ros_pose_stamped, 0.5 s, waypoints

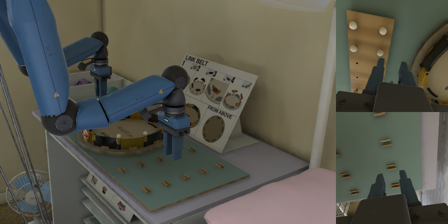R 437 -286 112, 0 0 -100, 0 -100 0, 30. L 517 352 104, 0 -1 -100, 0 -100 1, 30. Base. Camera -214 -1191 648, 54 77 -34, 82 -57 2
right_pose: {position: {x: 0.4367, y: -0.2858, z: 0.1120}, orientation: {x: -1.000, y: 0.001, z: 0.000, w: 0.001}}
right_gripper: {position: 0.0298}
left_pose: {position: {x: 0.5166, y: 0.3521, z: 0.1036}, orientation: {x: 1.000, y: 0.000, z: -0.001, w: 0.004}}
left_gripper: {position: 0.0302}
base: {forward: 0.0000, left: 0.0000, turn_left: 0.000}

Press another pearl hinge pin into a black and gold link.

left_pose: {position: {x: 0.5210, y: 0.4324, z: 0.0965}, orientation: {x: 1.000, y: 0.000, z: -0.001, w: 0.001}}
base: {forward: 0.0000, left: 0.0001, turn_left: 0.000}
